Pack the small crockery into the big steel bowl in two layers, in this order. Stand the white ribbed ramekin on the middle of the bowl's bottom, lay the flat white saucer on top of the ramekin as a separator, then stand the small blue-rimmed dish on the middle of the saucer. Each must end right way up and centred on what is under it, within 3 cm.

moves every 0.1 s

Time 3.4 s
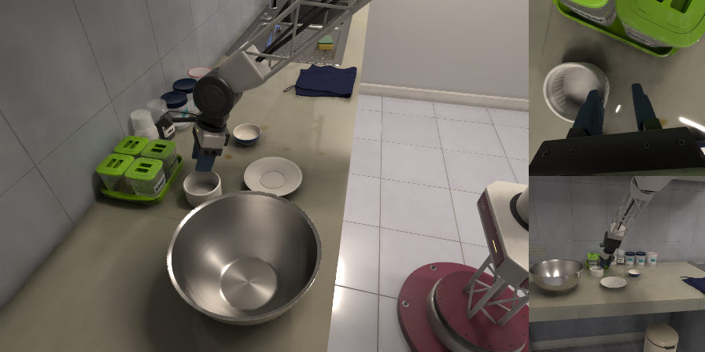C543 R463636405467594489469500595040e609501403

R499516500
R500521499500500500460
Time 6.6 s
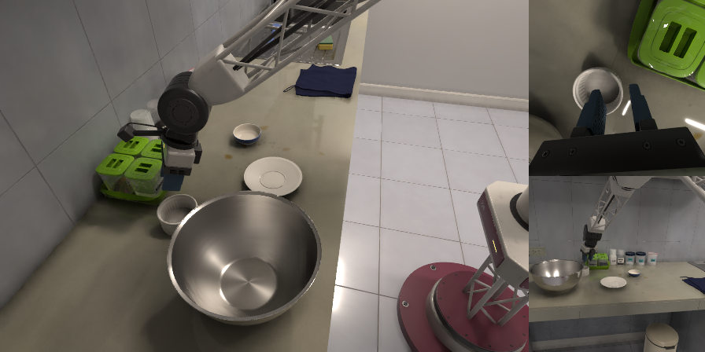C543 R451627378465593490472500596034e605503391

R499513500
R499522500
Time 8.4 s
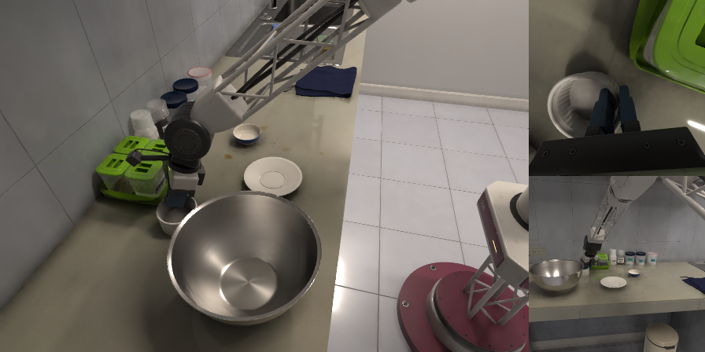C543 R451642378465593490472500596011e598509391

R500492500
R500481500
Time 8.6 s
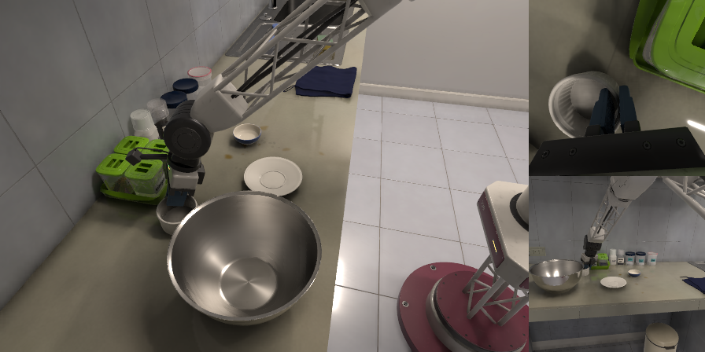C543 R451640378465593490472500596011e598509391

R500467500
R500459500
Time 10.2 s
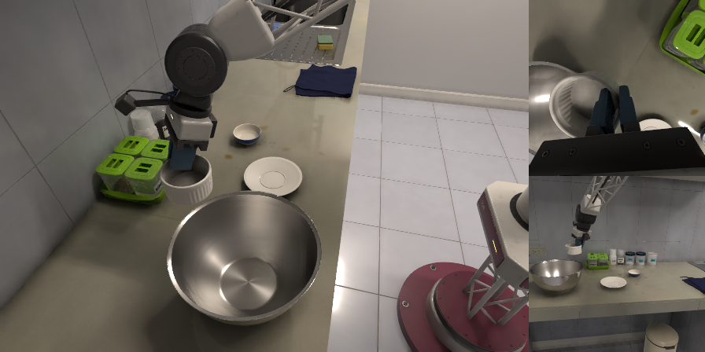C543 R466600361469594483457502590011e622490387

R536494459498491498500
R536500459499491499500
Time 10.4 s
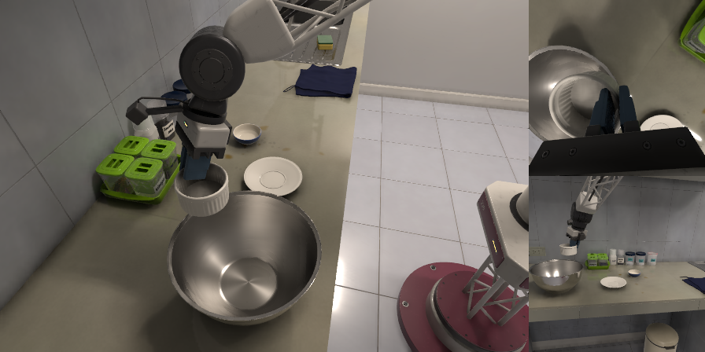C543 R474599352471594480451503587011e627487385

R534512462499492499500
R530523466499493499500
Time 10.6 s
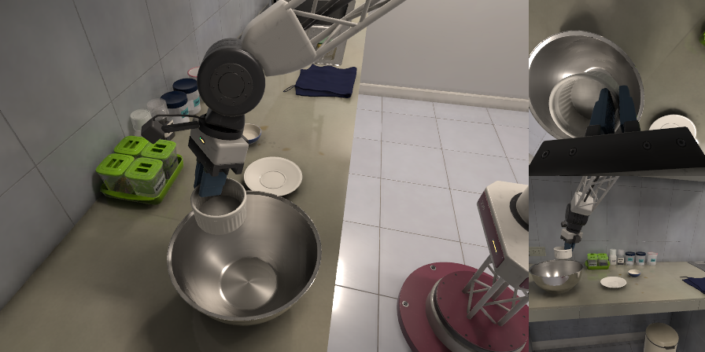C543 R479601346472594479448504585011e631486383

R522535476499494499500
R514543484
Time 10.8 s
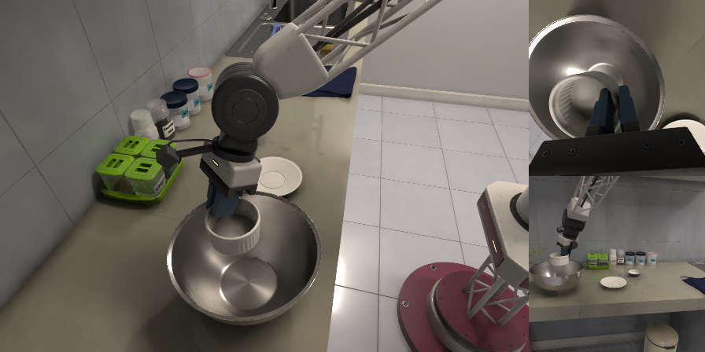C543 R485611339474594477444504582011e632486381

R508548492
R504547495500499500500
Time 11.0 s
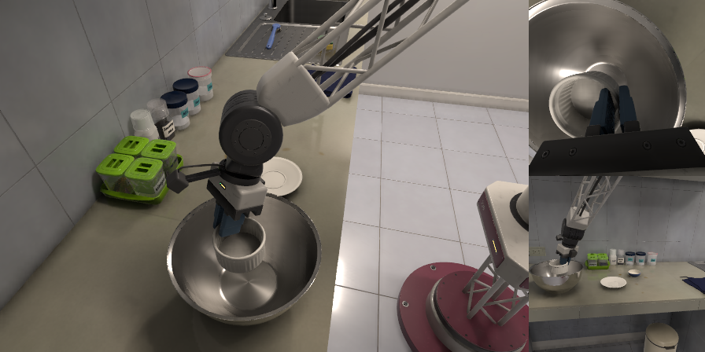C543 R486621338474594477443505582011e629489379

R503547497
R503542497
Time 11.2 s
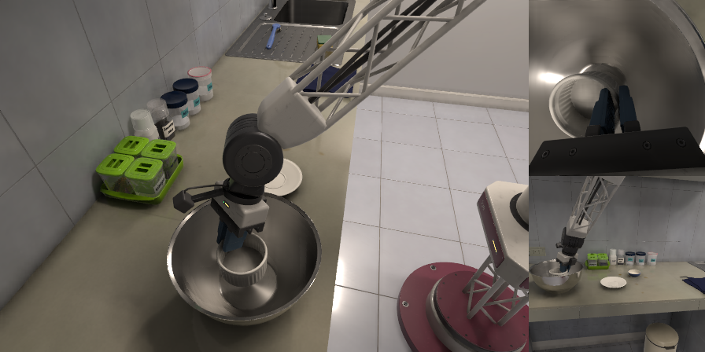C543 R487631337474594477443504582011e625492378

R502533498
R501522499
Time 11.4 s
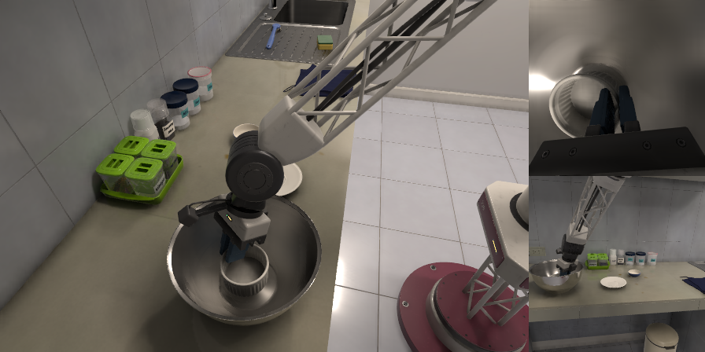C543 R487637337474594477443504582011e621495377

R501514500
R501511500
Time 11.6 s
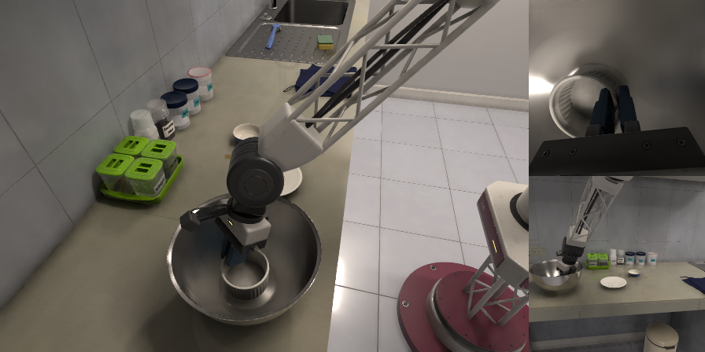C543 R487640337474594477443504582011e620496377

R500506500
hold
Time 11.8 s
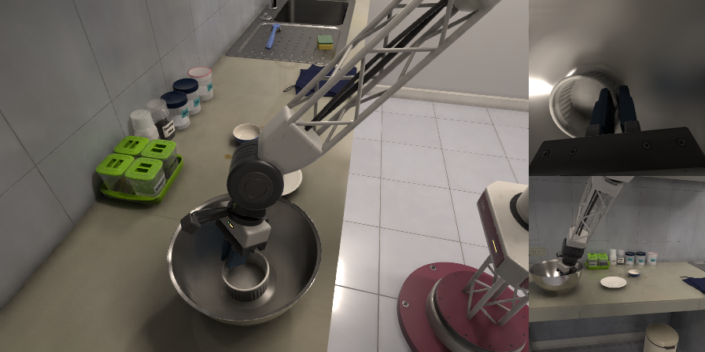C543 R487641337474594477443504582011e619496376

hold
hold
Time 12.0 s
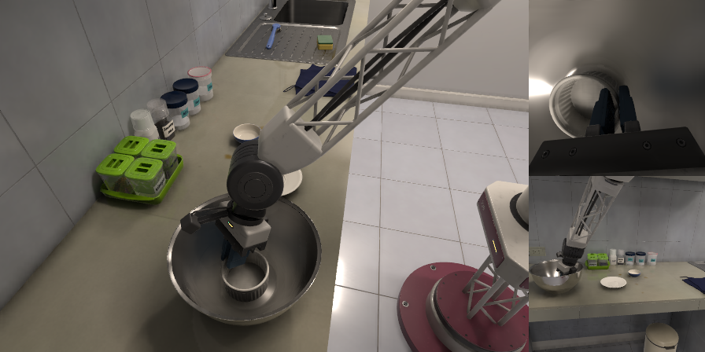C543 R487641337474594477443504582011e619497376

R500500500500500500515
hold
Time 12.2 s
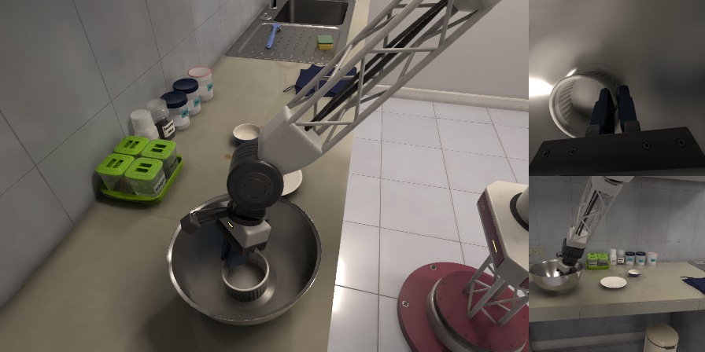C543 R487641337474594477443504582012e619497376

hold
hold
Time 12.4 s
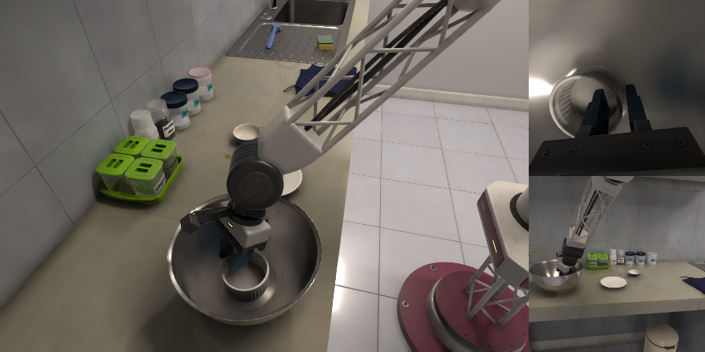C543 R487641337474594477443504582026e619496376

hold
hold
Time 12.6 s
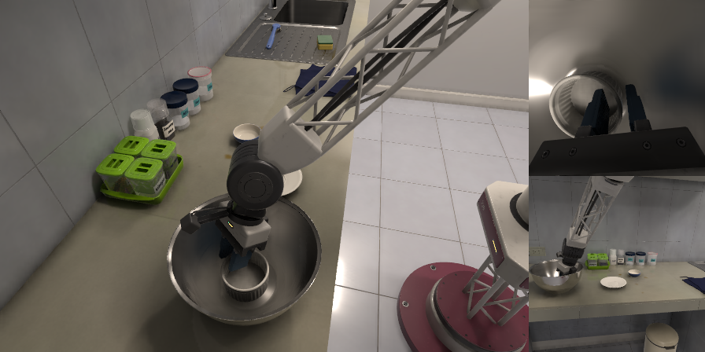C543 R487641337474594477443504582026e619496376

R500496500
R500487500
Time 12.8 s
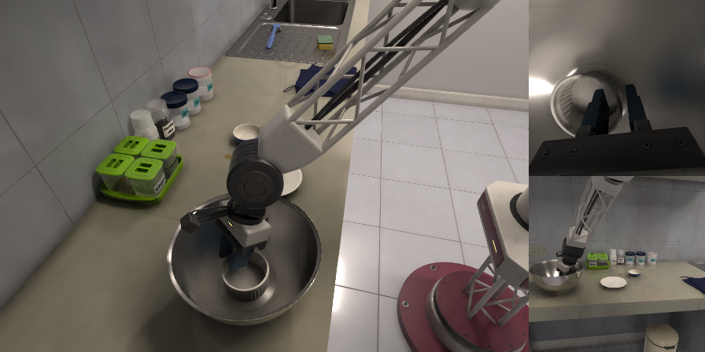C543 R487640337474594477443504582026e619496376

R501475501
R501463502
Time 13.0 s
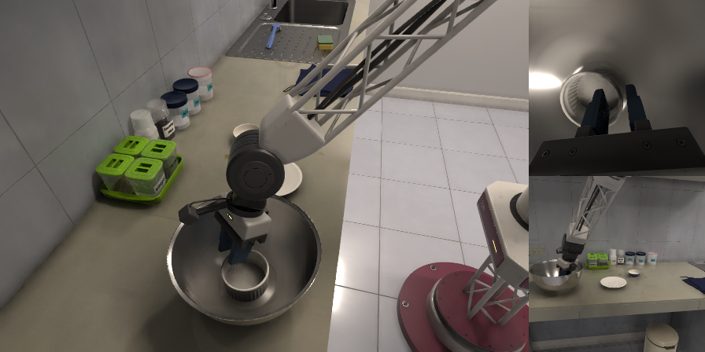C543 R488634337474594477443504582026e622494377

R501454503
R501450505
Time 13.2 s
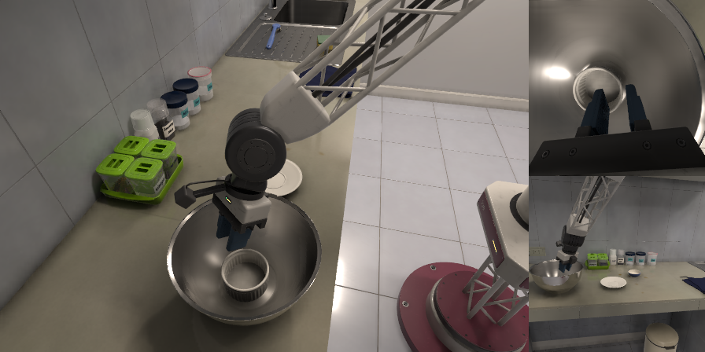C543 R488624338474594477443504582026e626491378

R502455506
R501463505
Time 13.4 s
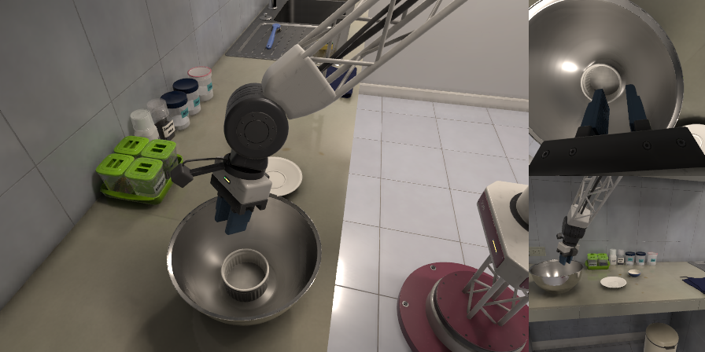C543 R488614339474594477443504582026e631487380

R501477503
hold
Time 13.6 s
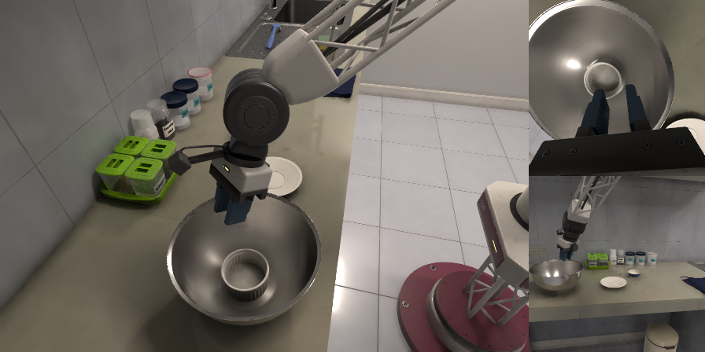C543 R488611340474594477443504582026e634486381

R500498500
hold
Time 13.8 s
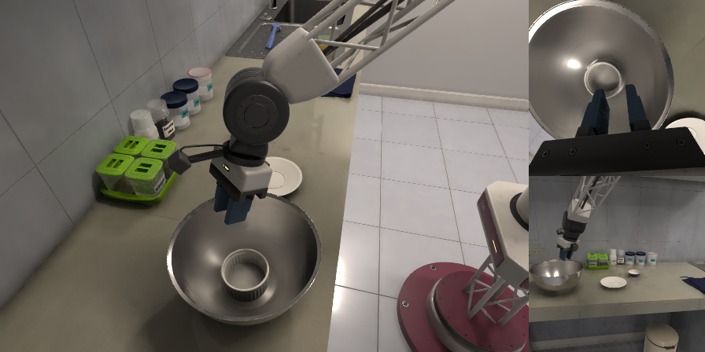C543 R488610340474594477443504582026e634485381

hold
R504500508500496502500
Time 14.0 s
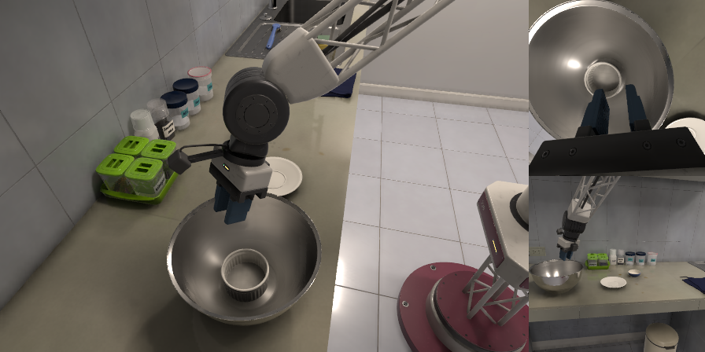C543 R488610340474594477442504581026e634485381

R510499516500492505500
R514498524501488509500
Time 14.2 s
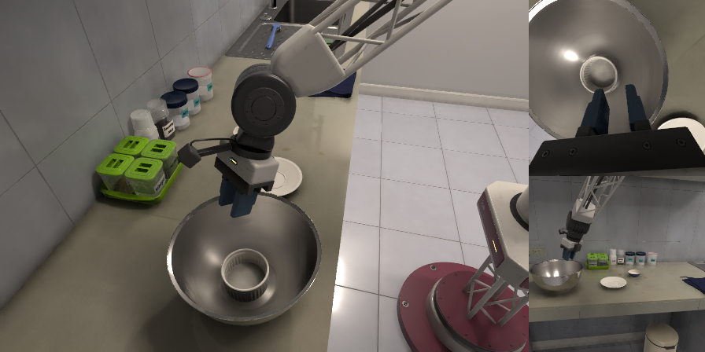C543 R491610344471592475436501577026e636484383

R517498528502486511500
R519498530502486511500
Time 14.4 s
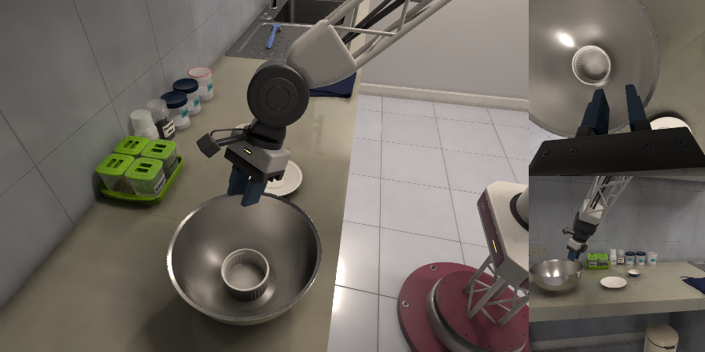C543 R495609350466590473428494570026e642482385

R519499530502486511500
R518500529503486512500
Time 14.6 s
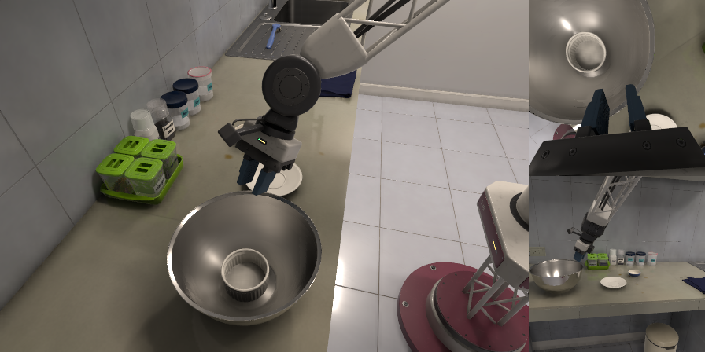C543 R499609357461587470422487562026e647481388

R518502530504486512500
R518502530505486512500
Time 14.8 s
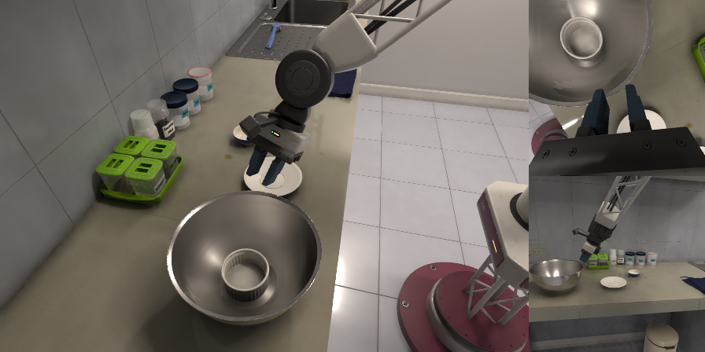C543 R502610363457585469418478553026e652480391

R518503530505487512500
R518504529505487512500
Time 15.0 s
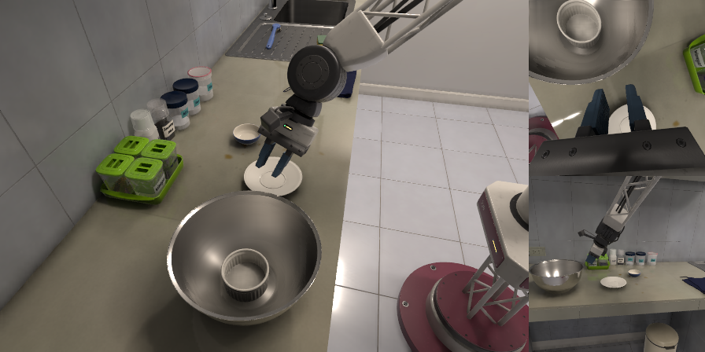C543 R506610370452582467416469544026e657480394

R518505529506487512500
R517506529507488513500
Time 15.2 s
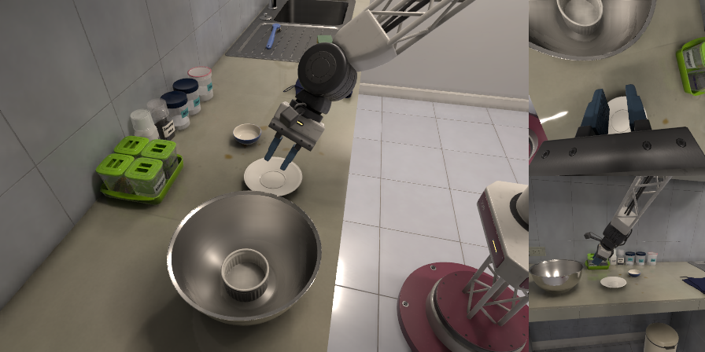C543 R510611376448579466415459534026e663481396

R517507528507488513500
R518508528508489513500
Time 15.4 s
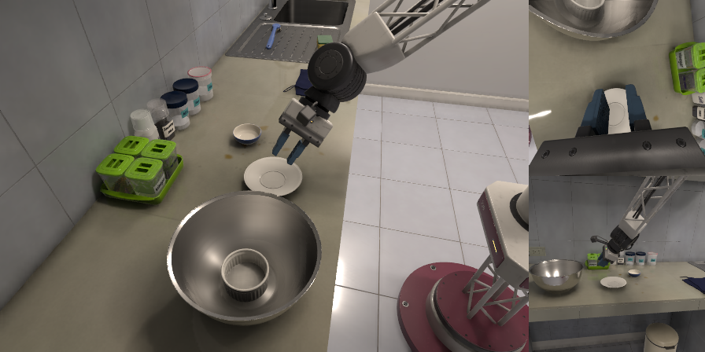C543 R514613382444575465417449525026e668484397

R518508528508489513500
R517508529509489513500e525516505
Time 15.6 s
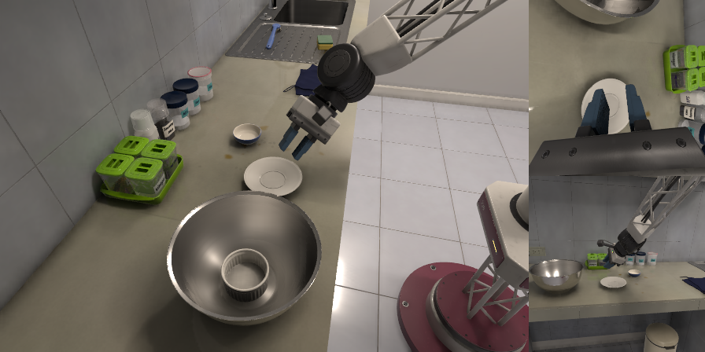C543 R518615388439571465421440515026e674488399

R517509528509490513508e521512504
R517509527509491512500e520512503
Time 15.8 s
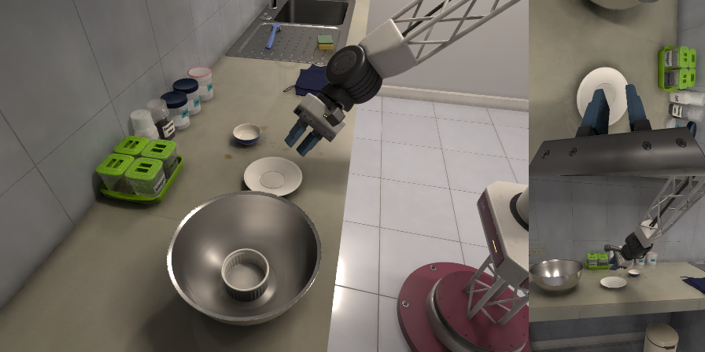C543 R521617394435568465427432505026e679490400

R516509527510491512500e519513503
R516510527511491513500e520517502
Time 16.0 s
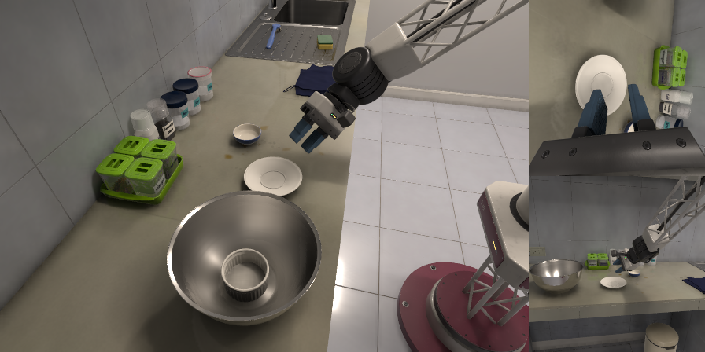C543 R524618400432564466433426495034e683493400

R516514527511492513500e522524501
R513523524510493511500e516531501
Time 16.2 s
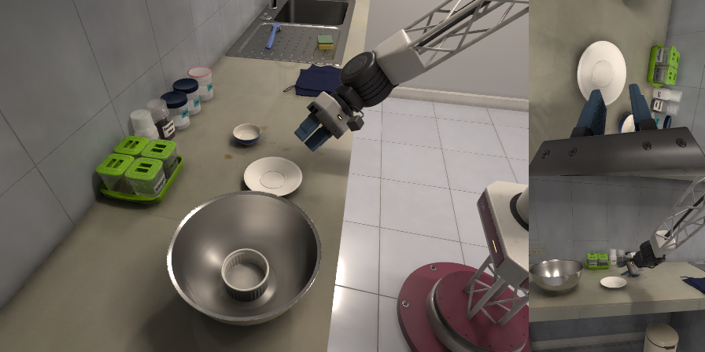C543 R527621404429561466439422487034e687498400

R508531518509494509500
R503530510506496506500
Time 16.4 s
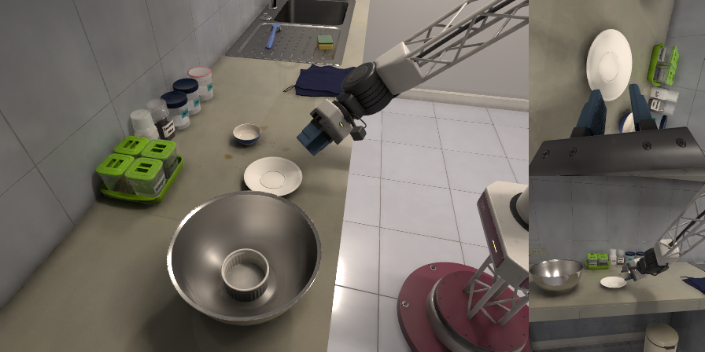C543 R529629409426558467446419478034e689505401

R500523504
R499512501
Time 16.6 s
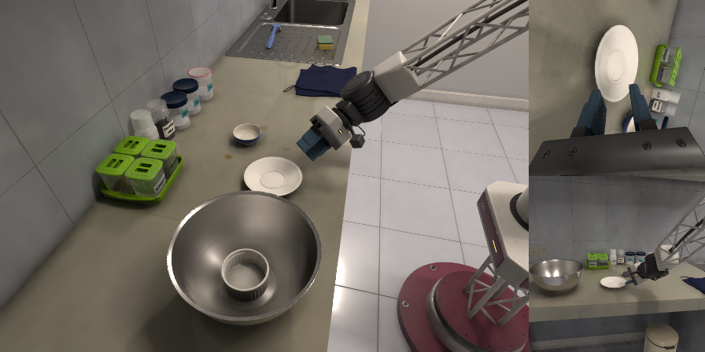C543 R529633409425558467447418477034e688509401

R499504500500500500500
hold
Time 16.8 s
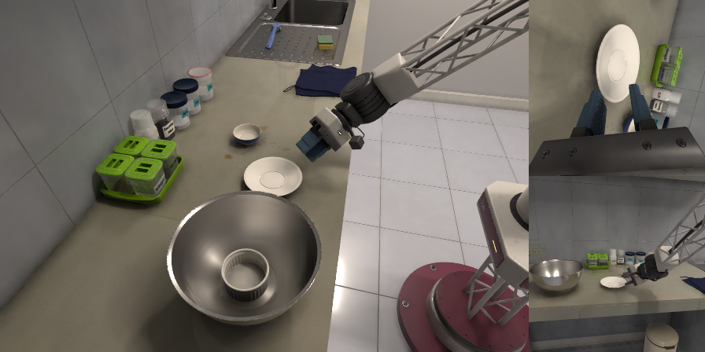C543 R529634409425557467448418477034e688510401

hold
R498508499
